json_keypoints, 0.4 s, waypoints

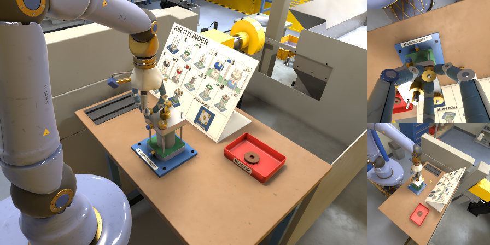R 402 99 163, 0 -1 -100, 78 62 0, 21, tips 0 -18 146, 17 9 146, -16 10 145. Base. Camera 1 -407 646, 57 52 -64, 69 -72 3
{"arm": {"points": [401.9, 99.9, 282.8, 385.8, 86.5, 162.9, 417.7, 111.9, 162.7], "thumb": [0.0, -17.7, 145.9], "index": [16.5, 8.6, 145.6], "middle": [-16.2, 9.6, 145.1]}, "base": [0.0, 0.0, 0.000]}

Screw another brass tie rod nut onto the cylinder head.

{"arm": {"points": [402.6, 100.2, 283.5, 385.0, 85.5, 163.5, 420.1, 113.8, 163.4], "thumb": [0.0, -19.5, 146.4], "index": [17.9, 9.2, 145.8], "middle": [-17.6, 10.5, 145.3]}}
